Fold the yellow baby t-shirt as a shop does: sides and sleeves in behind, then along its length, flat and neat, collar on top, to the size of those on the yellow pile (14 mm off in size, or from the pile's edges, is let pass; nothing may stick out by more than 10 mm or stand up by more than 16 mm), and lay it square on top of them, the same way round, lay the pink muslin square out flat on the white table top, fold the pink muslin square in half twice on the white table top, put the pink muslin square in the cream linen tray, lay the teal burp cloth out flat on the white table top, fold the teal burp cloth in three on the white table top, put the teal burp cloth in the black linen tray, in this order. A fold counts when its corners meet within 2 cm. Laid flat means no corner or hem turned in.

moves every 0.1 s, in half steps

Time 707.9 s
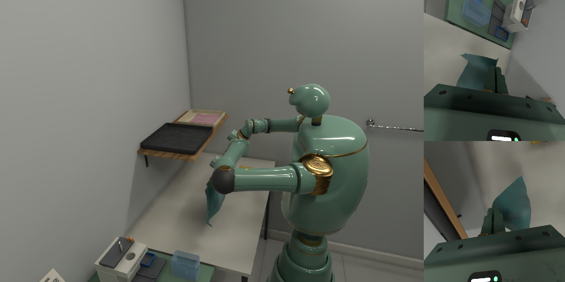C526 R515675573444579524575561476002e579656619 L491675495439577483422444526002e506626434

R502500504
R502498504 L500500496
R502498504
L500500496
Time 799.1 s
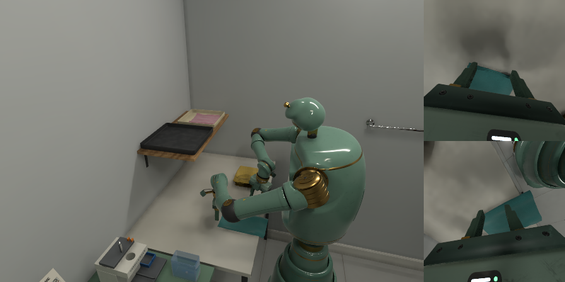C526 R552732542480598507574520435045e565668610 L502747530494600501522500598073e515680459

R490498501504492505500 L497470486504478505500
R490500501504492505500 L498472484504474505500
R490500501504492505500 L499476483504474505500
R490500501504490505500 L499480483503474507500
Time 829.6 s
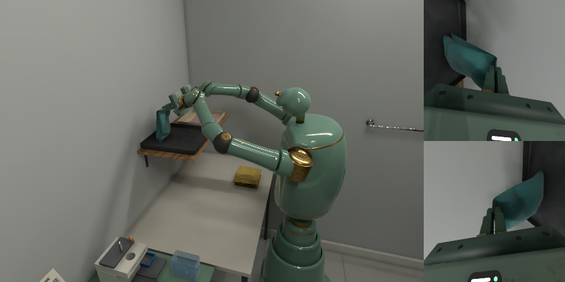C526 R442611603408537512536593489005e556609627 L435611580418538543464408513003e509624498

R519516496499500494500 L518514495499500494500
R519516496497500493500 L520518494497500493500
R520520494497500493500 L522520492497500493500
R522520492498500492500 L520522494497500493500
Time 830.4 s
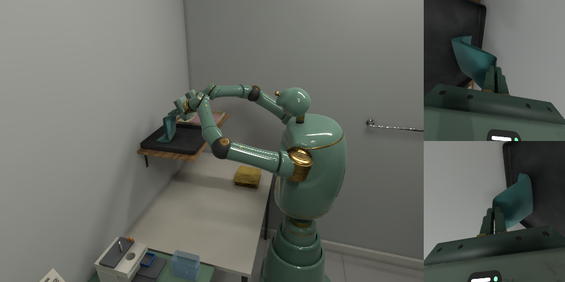C526 R449619601412546511544589486005e559609632 L442620578422546542456411515003e507627492

R508506498 L507506497
L504500498
hold
hold
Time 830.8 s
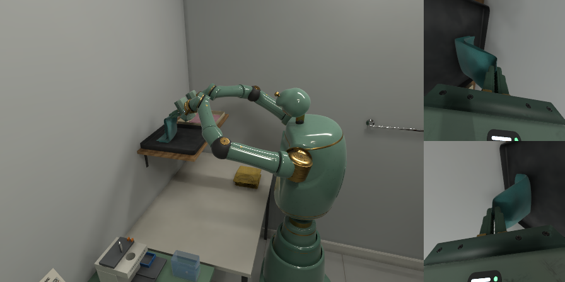C526 R450620601412547511545588486005e559610633 L443620577423547542455412516003e507626491

hold
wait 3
R497492501 L497492501501500503500
R492486502501502503500 L491486503
R486480503501504506500 L486480503501502506500
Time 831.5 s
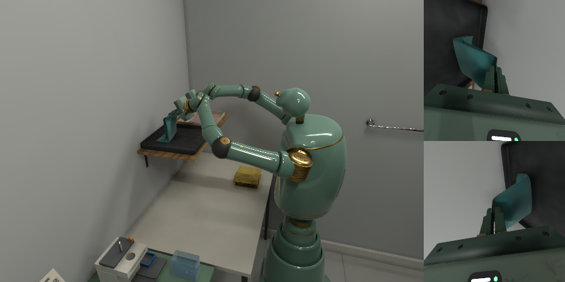C526 R449619601412546511545588486005e558609631 L442619578422546542456412515003e507625492

R485476505501504506500 L485478505503502507500
R483474504501502506500 L484476506503502507500
R484474502502502508500 L482474505502502508500
R486476503502504508500 L483474504502502508500
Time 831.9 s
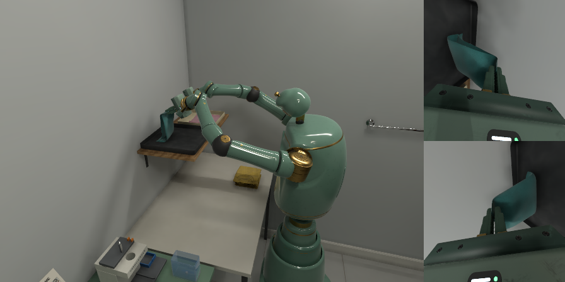C526 R446614602410542514540590486005e557609628 L438615579421542544460409515003e508624495

R489476502503504507500 L485474505503502507500
R489474502501504506500 L488474504501504506500
R492474502501504506500 L488476504501504506500
R493476500501502506500 L489476502502504504500
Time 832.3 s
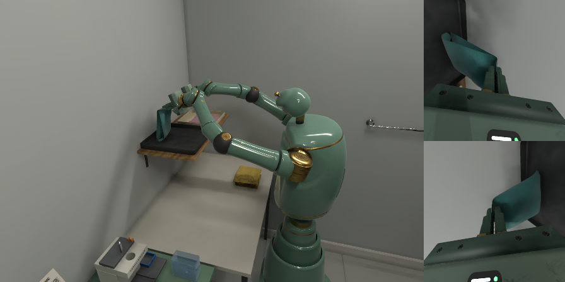C526 R443609603409538517536592486005e555609624 L435610580420538546464408515003e509623497

R492476502501502506500 L490476501502504504500
R492478502501504506500e498490482 L490478501501502506500
R493482500504504505500 L490480501503502507500
R494484501502504504500 L492484502503504507500
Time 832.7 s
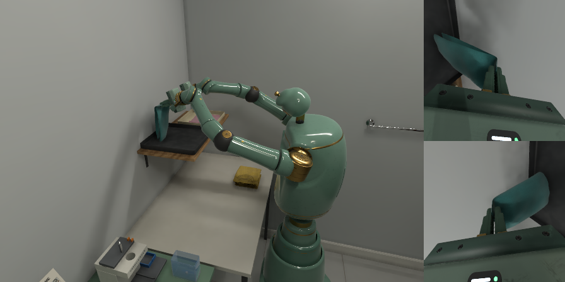C526 R441605603408535519533594487005e555607621 L432605580420535549468406514003e510621499

R493490500501504506500 L489488502502504504500
R492492502501506503500 L489492502501504503500
R493494500502506501500 L489494502502506501500
R494496498500506500500 L487496501502508501500
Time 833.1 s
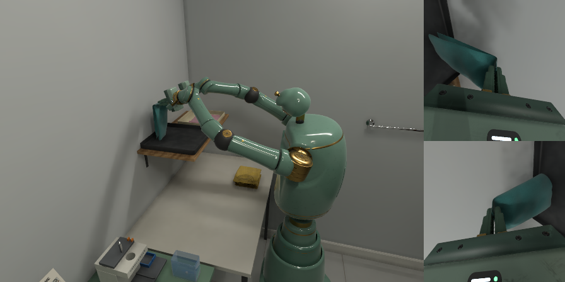C526 R439603603408533523531594487005e553607617 L429604581421533552470406514003e510621500

R494496498499508502500 L486498500500508500500
R492498497500508500500 L486498500500506500500
R494498498500508500500 L488498500500506500500
R494498498 L491498499
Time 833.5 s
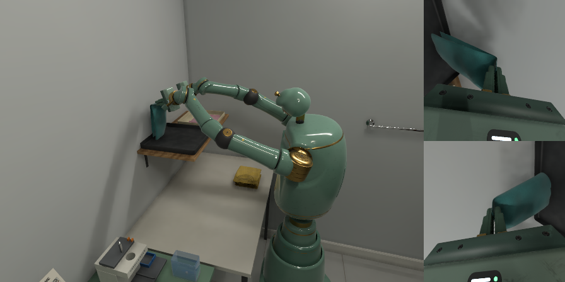C526 R437603603410533528530594485005e551608611 L426604581424533556470406516003e511620503

L496496500499504502500
R500498500502502501500 L499498502
R500498500 L501500503
L500502500
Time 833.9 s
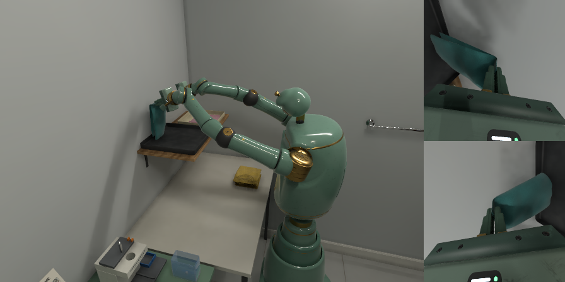C526 R436603603410533529529594485005e551609609 L425604581425533557471406517003e511620505

R501500498
hold
R502500501
hold
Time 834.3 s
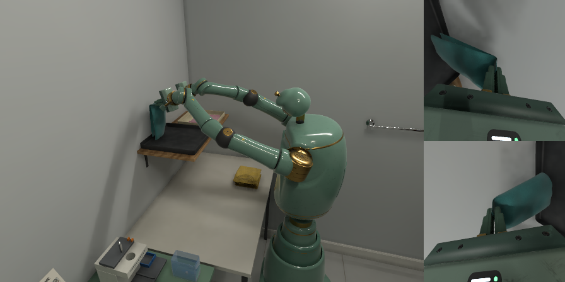C526 R436603603410533529529594485005e551609609 L425604581425533557471406517003e511620504

hold
R501498498
hold
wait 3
R503502499 L500502500
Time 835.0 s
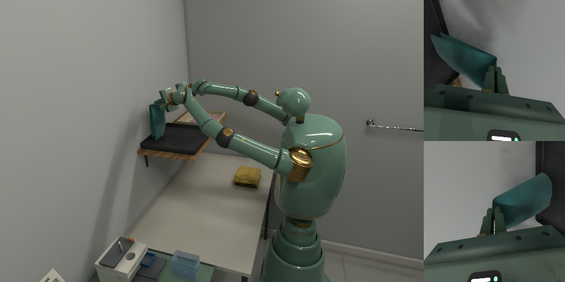C526 R436603603410533529529594485005e551609609 L425604581425533557471406517003e511620504

R502506501498500499500 L500506500501500498500
R502508501 L502510501
R502508501 L503510499
R503510499 L501512498
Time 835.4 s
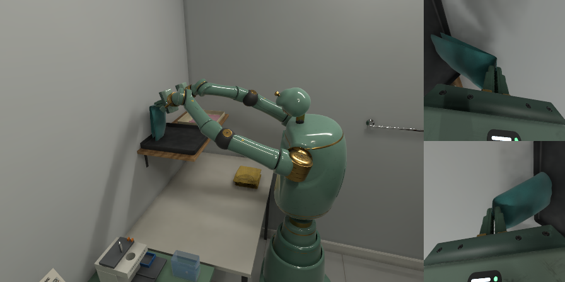C526 R436605603410533529530594484005e551609610 L425606581425533558471406517003e511622504

R504512500499500497500 L501512498499500497500
R506512502 L504512498499498497500
R507510500498498496500 L508510498499498497500
R510510499498498496500 L512510496498498496500
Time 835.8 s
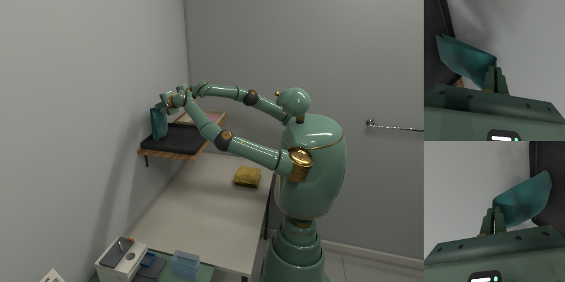C526 R437608603411535528532593484005e551610612 L426609581425535557469406517003e510623502

R513512499498498496500 L517510496496496495500
R516512498498496496500 L519512496496496495500
R516514498496496495500 L519514496498496496500
R516514498496496495500 L518516495498496496500
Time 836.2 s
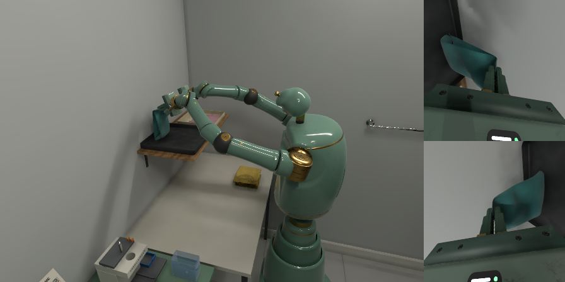C526 R440611603411538525535592483005e552609617 L429611580425539554465408517003e509624499

R517516496499496494500 L516516494496496495500
R518516498499498494500 L518516495497498493500
R518516498497498493500 L522516495499498494500
R519518496497496493500 L522518495499496494500
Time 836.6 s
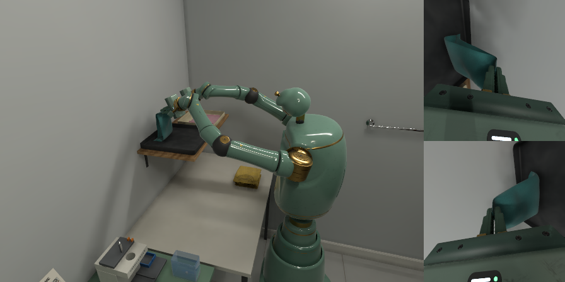C526 R443614602412542522539590482005e554609622 L433615579426542552461410518003e508626496

R519520496497496493500 L520520494496496495500
R519520496497496493500e511494519 L522520495496496495500
R519522496 L522520495497496493500
R520522494499498494500 L523520494497496493500
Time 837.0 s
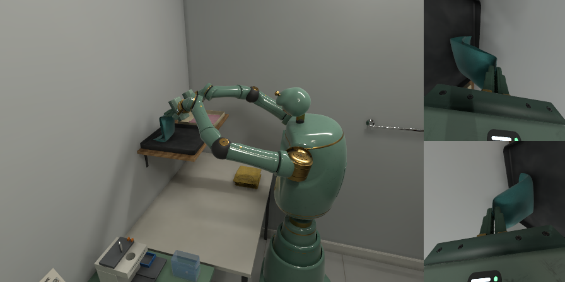C526 R447619601413546519543589482005e556609626 L437619578426546549457411518003e507627493

R522524495497496493500 L526524493497498493500
R522524495495496492500 L526524493497498493500
R525524495497496493500 L526526493495496492500
R527526496497498493500 L528528494495496492500
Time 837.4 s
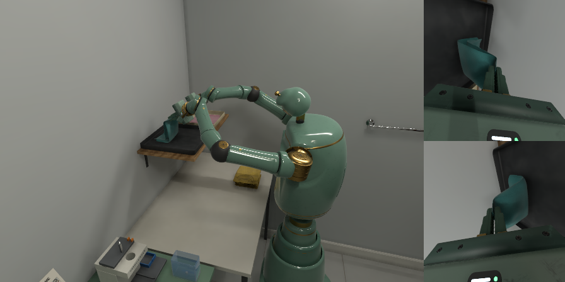C526 R451624600415550516547586481005e558609631 L442624577427550546454414519003e506629490

R527526496498496492500 L528528494497496493500e498500484
R525528495498496492500e509502515 L526526493498496492500
R523528494497496493500 L526526493497496491500
R522522495495498492500 L527524491495498492500
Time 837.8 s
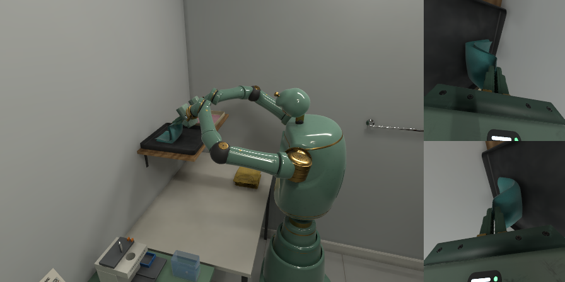C526 R456630599417554513552584482005e560610635 L447630576428554543448417519003e506629487

R525528495497498491500 L529528492497498493500
R523526494498498492500 L526526493498498492500
R522526495498498492500 L524528492497498491500
R522526495497498491500 L526528493497498491500
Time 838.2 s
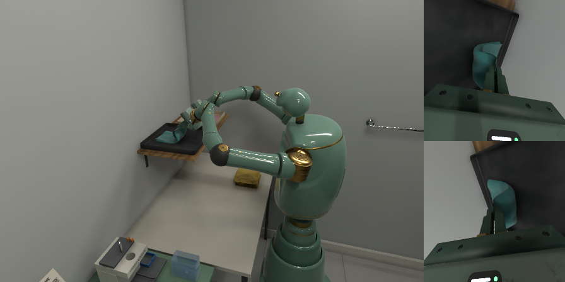C526 R460635598420559510557580481005e561611637 L453636574431559541444420520003e505631485

R523526494497498491500 L525528495497496491500
R523526494498498492500 L523528494497496491500
R522526495498498492500 L523526494495498492500
R523526494497498491500 L523524494497500493500
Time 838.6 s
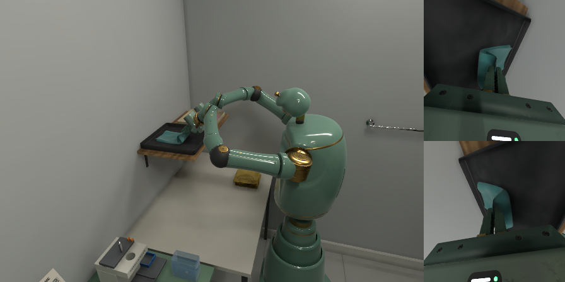C526 R466642596424565508562576480005e562612640 L458643573434565538438424521003e505631483

R525526495497500491500 L523524494498500492500
R523526494498500492500 L524526492497500491500
R523524494498500492500 L523524491497500491500
R520520494498500492500 L519520493498500492500
